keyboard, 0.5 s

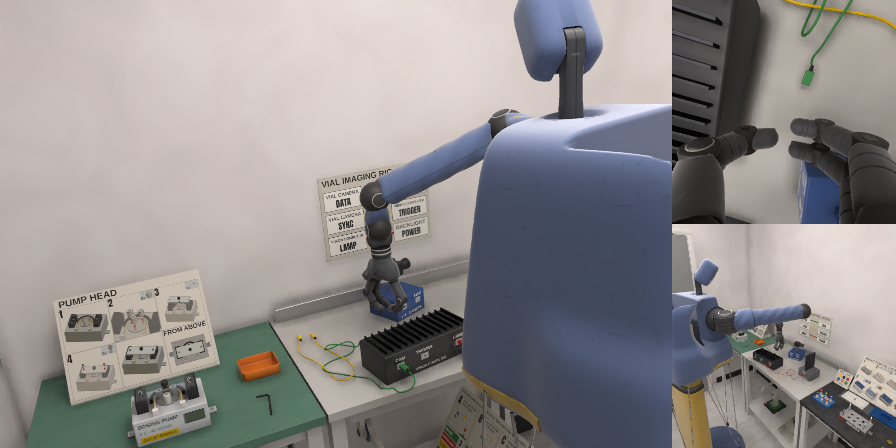R 73 765 1589, 2 100 0, -67 1 74, 12, tips 0 -18 158, 15 16 160, -15 17 160. Base. Camera 860, -3 29 96, 99 11 0

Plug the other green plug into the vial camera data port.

> a62 f36 s8 e10
